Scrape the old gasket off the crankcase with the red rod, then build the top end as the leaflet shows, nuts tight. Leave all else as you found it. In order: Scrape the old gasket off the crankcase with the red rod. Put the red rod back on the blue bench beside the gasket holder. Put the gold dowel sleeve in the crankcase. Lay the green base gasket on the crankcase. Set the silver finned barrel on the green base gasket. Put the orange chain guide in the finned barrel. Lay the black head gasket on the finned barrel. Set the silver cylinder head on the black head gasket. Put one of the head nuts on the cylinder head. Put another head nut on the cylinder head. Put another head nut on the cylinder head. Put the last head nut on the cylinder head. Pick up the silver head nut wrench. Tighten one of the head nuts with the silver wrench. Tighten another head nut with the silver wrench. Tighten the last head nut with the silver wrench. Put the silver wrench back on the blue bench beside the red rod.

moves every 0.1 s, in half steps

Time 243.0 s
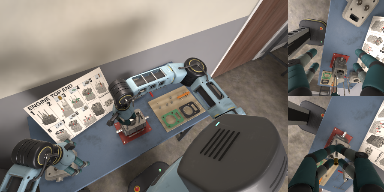C557 R487661323501600500415501552000t519494630i519506630m481512631r481489631e556614356 L443660281514598514432499573082t519549631i519451631m481451631r481549631e430621200

hold
hold
R501500498
R499500498
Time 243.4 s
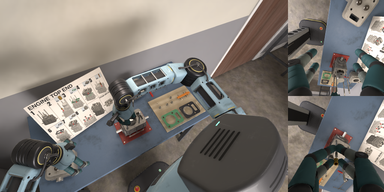C557 R487661323500600500415501552000t519494630i519506630m481512631r481489631e556614356 L443660281514598514432499573082t519549631i519451631m481451631r481549631e430621199

R499502498
R499504496
R499504498
hold
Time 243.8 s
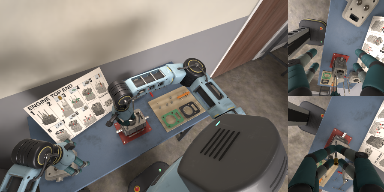C557 R486662323500600500415501552000t519494630i519506630m481512631r481489631e555614356 L443660281514598514432499573082t519549631i519451631m481451631r481549631e430621200

R502502501
R504504501
R503504503
hold
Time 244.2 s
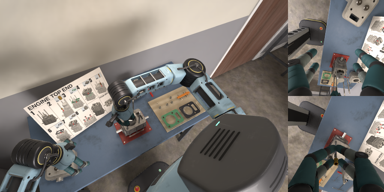C557 R486662323500600500415501552000t519494630i519506630m481512631r481489631e555614356 L443660281514598514432499573082t519549631i519451631m481451631r481549631e430621200

R504502501
R504502499
R504504499
hold
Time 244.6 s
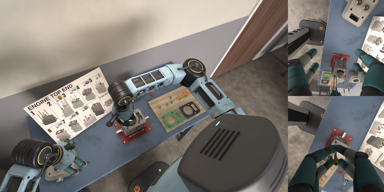C557 R486663323500600500415501552000t519494630i519506630m481512631r481489631e555615356 L443660281514598514432499573082t519549631i519451631m481451631r481549631e430621200

R502504501
hold
R501504498
hold
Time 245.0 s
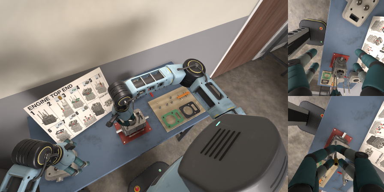C557 R486663323501600500415501552000t519494630i519506630m481512631r481489631e555615356 L443660281514598514432499573082t519549631i519451631m481451631r481549631e430621200

Rr500511496
R502498501
hold
hold
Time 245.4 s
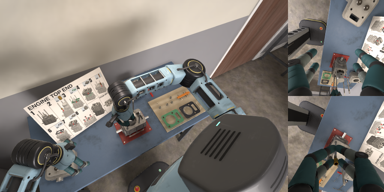C557 R486663323501600500415501552000t519494630i519506630m481511631r481488631e555615356 L443660281514598514432499573082t519549631i519451631m481451631r481549631e430621200

hold
hold
hold
hold
R504498501
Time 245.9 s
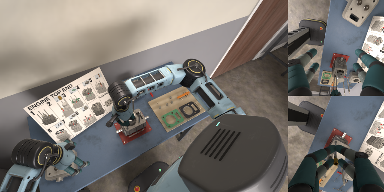C557 R486663323501600500415501552000t519494630i519506630m481511631r481488631e555615356 L443660281514598514432499573082t519549631i519451631m481451631r481549631e430621200

R504498499
hold
hold
hold
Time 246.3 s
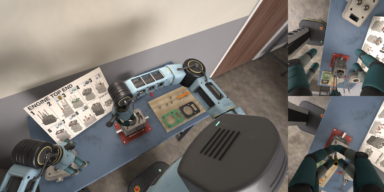C557 R486663323500600500415501552000t519494630i519506630m481511631r481488631e555615356 L443660281514598514432499573082t519549631i519451631m481451631r481549631e430621200

hold
hold
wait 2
R504498501
hold
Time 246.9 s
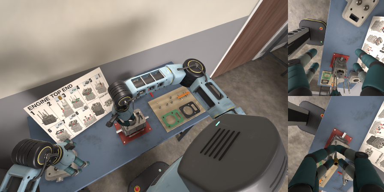C557 R486663323500600500415501552000t519494630i519506630m481511631r481488631e555615356 L443660281514598514432499573082t519549631i519451631m481451631r481549631e430621200

hold
R504500499
hold
hold
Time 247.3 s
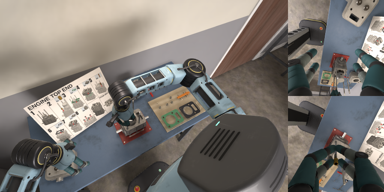C557 R486663323500600500415501552000t519494630i519506630m481511631r481488631e555615356 L443660281514598514432499573082t519549631i519451631m481451631r481549631e430621200

hold
R505498497
hold
hold
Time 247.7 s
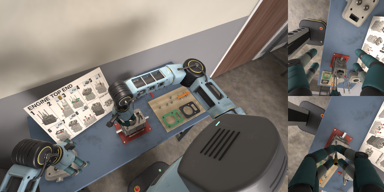C557 R486663323500600500415501552000t519494630i519506630m481511631r481488631e555615356 L443660281514598514432499573082t519549631i519451631m481451631r481549631e430621200

hold
hold
R504500501
R504502501
hold
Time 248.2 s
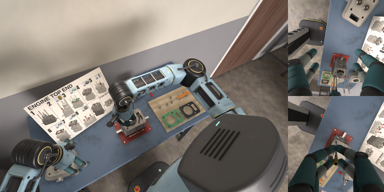C557 R486663323500600500415501552000t519494630i519506630m481511631r481488631e555615356 L443660281514598514432499573082t519549631i519451631m481451631r481549631e430621200

R502502499
R502502499
R504504499
R504504499
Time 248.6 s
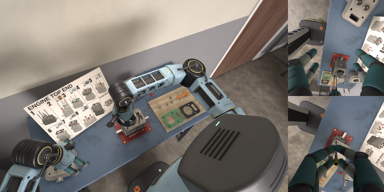C557 R486664323500600500415501552000t519494630i519506630m481511631r481488631e555615356 L443660281514598514432499573082t519549631i519451631m481451631r481549631e430621200

hold
R504502499
R504504499
hold
